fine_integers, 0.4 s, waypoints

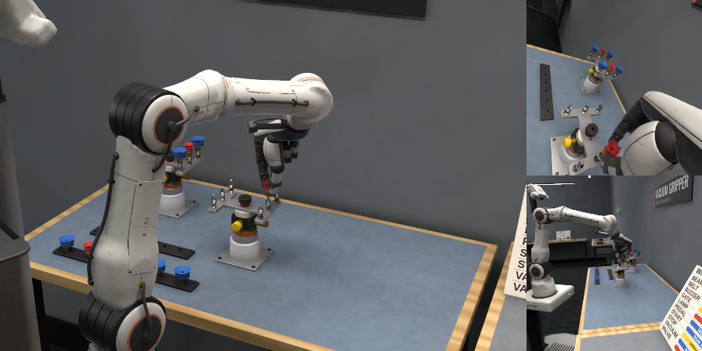R 572 206 206, 1 5 -100, 34 94 5, 7, tips 22 47 176, 22 86 178, 9 64 89, -14 61 79, -32 59 72. Camera -455 -955 917, 60 69 -41, 76 -65 1
57167,20571,20648,5424,30905,805,667,2178,4710,17588,2220,8582,17753,948,6431,8898,-1425,6105,7941,-3156,5911,7224

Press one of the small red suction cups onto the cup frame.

57071,20557,20464,5421,30908,803,0,2345,5712,17360,2362,7572,17453,940,6442,8904,-1435,6115,7924,-3088,5871,7247
